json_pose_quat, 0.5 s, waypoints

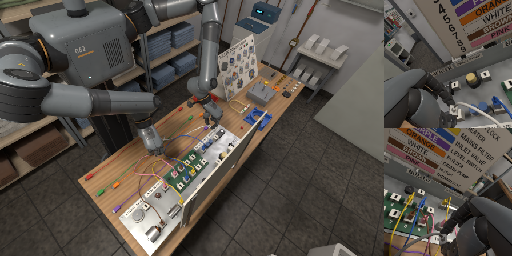R 455 -43 159, 2 1 -100, 94 -34 1, 0, tips 11 35 123, 24 57 125, 6 45 64, -14 43 57. L 523 247 139, 1 -6 -100, -94 -34 1, 1, tips 14 -34 123, 24 -58 125, 6 -45 64, -14 -43 57. Base. Camera 791 -278 858, -36 49 -79, 75 66 8
{"right": {"position": [0.455, -0.043, 0.159], "rotation": [0.001, -0.818, -0.575, -0.012], "gripper": 0.000, "thumb": [0.011, 0.035, 0.123], "index": [0.024, 0.057, 0.125], "middle": [0.006, 0.045, 0.064], "ring": [-0.014, 0.043, 0.057]}, "left": {"position": [0.523, 0.247, 0.139], "rotation": [0.022, 0.819, -0.573, 0.024], "gripper": 0.001, "thumb": [0.014, -0.034, 0.123], "index": [0.024, -0.058, 0.125], "middle": [0.006, -0.045, 0.064], "ring": [-0.014, -0.043, 0.057]}, "base": [0.000, 0.000, 0.000]}

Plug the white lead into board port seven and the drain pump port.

{"right": {"position": [0.534, 0.035, 0.156], "rotation": [0.139, -0.807, -0.561, -0.119], "thumb": [0.019, 0.056, 0.116], "index": [0.022, 0.036, 0.115], "middle": [0.006, 0.044, 0.064], "ring": [-0.013, 0.042, 0.057]}, "left": {"position": [0.626, 0.198, 0.136], "rotation": [0.168, 0.802, -0.557, 0.135], "gripper": 0.000, "thumb": [0.019, -0.053, 0.116], "index": [0.023, -0.038, 0.116], "middle": [0.006, -0.045, 0.063], "ring": [-0.013, -0.042, 0.057]}}
